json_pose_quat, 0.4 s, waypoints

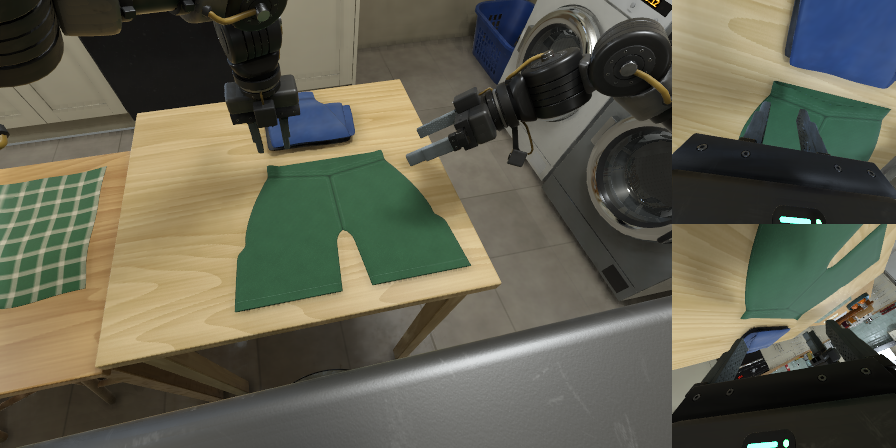R 509 -251 110, 23 76 -61, -80 51 33, 110. L 586 5 88, 0 0 -100, 1 -100 0, 38. Base. Head -12 58. Camera 118 -15 531, 52 -11 -85, -21 -98 0
{"right": {"position": [0.509, -0.251, 0.110], "rotation": [0.290, -0.368, 0.819, 0.331], "gripper": 0.110}, "left": {"position": [0.586, 0.005, 0.088], "rotation": [0.001, 1.000, 0.003, 0.001], "gripper": 0.038}, "base": [0.000, 0.000, 0.000], "head": [-0.210, 1.013]}

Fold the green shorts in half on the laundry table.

{"right": {"position": [0.482, -0.076, 0.154], "rotation": [0.292, -0.624, 0.637, 0.347]}, "left": {"position": [0.586, 0.006, 0.088]}}
